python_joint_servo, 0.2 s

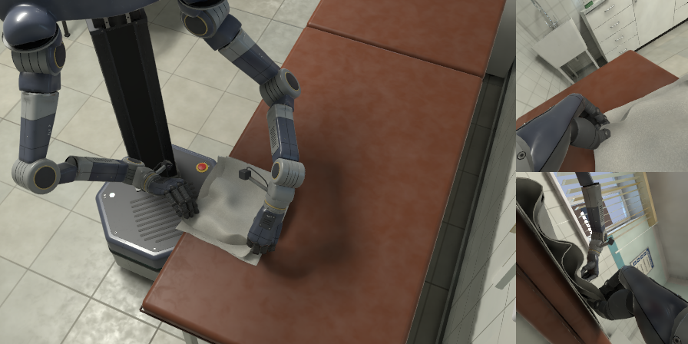R joints 27 39 -144 77 99 83 -65, 394 42 726, 86 30 -41, 24 48 85, 0, tips 15 39 125, 21 53 126, 3 47 125, -13 47 122, -28 49 110. L joints 46 46 -69 71 67 -61 -30, 551 167 728, -10 -10 -99, -73 68 0, 0, tips 15 -37 125, 22 -53 126, 3 -51 126, -13 -48 122, -28 -49 110. Torso joints 510. Camera 1214 -85 2073, -53 21 -82, 36 93 0
right.servo_j([0.471, 0.687, -2.519, 1.352, 1.728, 1.452, -1.137])
right.gripper.move(0.000)
right.move_thumb(0.015, 0.039, 0.125)
right.move_index(0.021, 0.053, 0.126)
right.move_middle(0.003, 0.047, 0.125)
right.move_ring(-0.013, 0.047, 0.122)
right.move_little(-0.028, 0.049, 0.110)
left.servo_j([0.800, 0.795, -1.212, 1.236, 1.165, -1.068, -0.528])
left.gripper.move(0.000)
left.move_thumb(0.015, -0.037, 0.125)
left.move_index(0.022, -0.053, 0.126)
left.move_middle(0.003, -0.051, 0.126)
left.move_ring(-0.013, -0.048, 0.122)
left.move_little(-0.028, -0.049, 0.110)
torso.move(0.510)

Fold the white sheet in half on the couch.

right.servo_j([0.470, 0.685, -2.517, 1.349, 1.729, 1.449, -1.137])
right.move_thumb(0.019, 0.074, 0.106)
right.move_index(0.019, 0.031, 0.116)
right.move_middle(0.005, 0.038, 0.120)
left.servo_j([0.800, 0.795, -1.212, 1.236, 1.164, -1.065, -0.530])
left.move_thumb(0.020, -0.072, 0.107)
left.move_index(0.019, -0.032, 0.116)
left.move_middle(0.005, -0.041, 0.120)
left.move_ring(-0.013, -0.047, 0.122)
